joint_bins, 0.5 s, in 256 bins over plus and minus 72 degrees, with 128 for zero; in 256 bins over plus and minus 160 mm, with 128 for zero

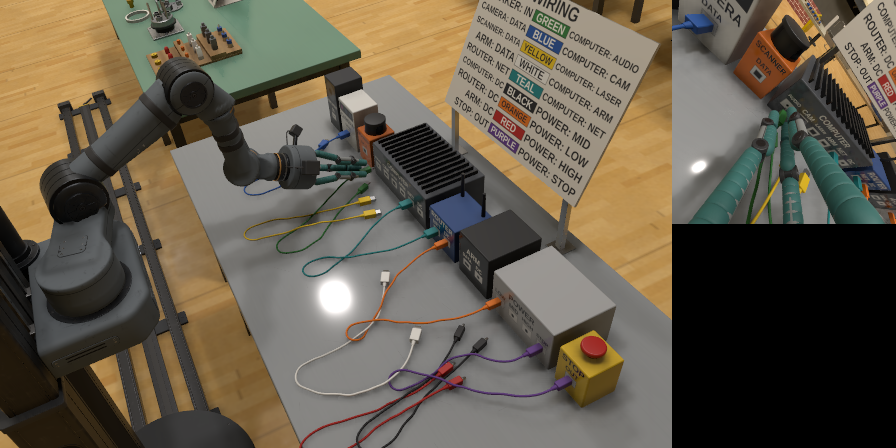R joints -78 70 59 113 27 -68 107, 691 194 53, 91 0 -41, 41 0 91, 16. Torso joints 704. Base. Camera 241 -908 963, 23 70 -67, 90 -42 -12

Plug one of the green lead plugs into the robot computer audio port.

133 122 130 121 127 135 124 13 128 128 128 128
